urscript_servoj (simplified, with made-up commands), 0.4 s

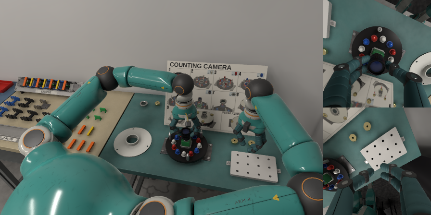R joints 120 85 -75 100 -75 97 -36, 513 -300 136, 0 0 -100, -18 -98 0, 13, tips 0 -15 146, 12 15 146, -12 15 147. L joints 129 31 -76 84 -78 93 -151, 481 -70 105, 1 0 -100, -61 79 -1, 30, tips 0 24 145, 12 -23 147, -12 -23 147. Torso joints 362. Base. Camera -59 -406 789, 59 48 -65, 57 -82 -9
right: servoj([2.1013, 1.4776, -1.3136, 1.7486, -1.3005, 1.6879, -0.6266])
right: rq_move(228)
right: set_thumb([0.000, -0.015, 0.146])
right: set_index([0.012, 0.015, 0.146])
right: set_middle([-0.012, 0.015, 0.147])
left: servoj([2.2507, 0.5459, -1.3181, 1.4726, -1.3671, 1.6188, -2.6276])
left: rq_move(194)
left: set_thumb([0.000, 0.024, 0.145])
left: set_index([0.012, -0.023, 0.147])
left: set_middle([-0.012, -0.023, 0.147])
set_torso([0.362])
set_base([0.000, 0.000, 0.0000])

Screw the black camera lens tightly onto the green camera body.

right: set_thumb([0.000, -0.016, 0.146])
left: servoj([2.2688, 0.5471, -1.3444, 1.4656, -1.3445, 1.6093, -2.1245])
left: rq_move(173)
left: set_thumb([0.000, 0.030, 0.145])
left: set_index([0.012, -0.029, 0.147])
left: set_middle([-0.012, -0.029, 0.147])
